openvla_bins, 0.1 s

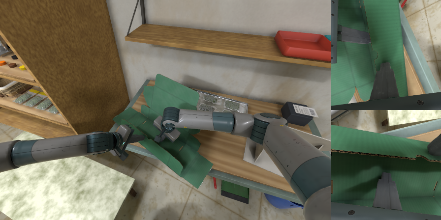R -19 159 807, -17 50 85, -74 -63 22, 0. L -123 143 752, 46 10 88, -45 88 14, 0. Base. Head 0 46. Camera 1539, 0 -69 -72

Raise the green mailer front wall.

128 128 128 128 128 128 1 130 128 131 128 128 128 0 128 128 128 128 128
